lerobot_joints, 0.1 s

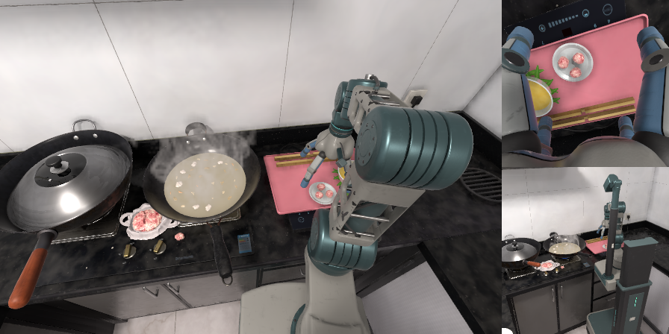R joints 7 2 -7 123 -1 64 -47, 496 -60 209, 0 1 -100, 78 63 0, 160, tips 0 -93 158, 93 0 158, 0 93 158, -93 0 158. Torso joints 595. Base. Head 2 49. Camera 18 165 756, 66 2 -75, 3 -100 0
{"j1.pos": 7.1, "j2.pos": 1.9, "j3.pos": -7.4, "j4.pos": 123.3, "j5.pos": -1.0, "j6.pos": 64.3, "j7.pos": -46.8, "grip.pos": 100, "thumb_x.pos": 0.0, "thumb_y.pos": -93.3, "thumb_z.pos": 157.5, "index_x.pos": 93.2, "index_y.pos": 0.0, "index_z.pos": 157.6, "middle_x.pos": 0.0, "middle_y.pos": 93.2, "middle_z.pos": 157.6, "ring_x.pos": -93.2, "ring_y.pos": 0.0, "ring_z.pos": 157.6, "t1.pos": 594.5, "forward.pos": 0.0, "left.pos": 0.0, "turn_left.pos": 0.0, "pan.pos": 1.7, "tilt.pos": 48.6}

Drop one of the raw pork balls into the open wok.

{"j1.pos": 6.7, "j2.pos": 3.7, "j3.pos": -7.6, "j4.pos": 124.7, "j5.pos": -0.1, "j6.pos": 62.9, "j7.pos": -47.7, "grip.pos": 100, "thumb_x.pos": 0.0, "thumb_y.pos": -93.3, "thumb_z.pos": 157.6, "index_x.pos": 93.1, "index_y.pos": 0.0, "index_z.pos": 157.6, "middle_x.pos": 0.0, "middle_y.pos": 93.1, "middle_z.pos": 157.6, "ring_x.pos": -93.1, "ring_y.pos": 0.0, "ring_z.pos": 157.6, "t1.pos": 594.4, "forward.pos": 0.1, "left.pos": 0.0, "turn_left.pos": 0.0, "pan.pos": 1.8, "tilt.pos": 48.6}
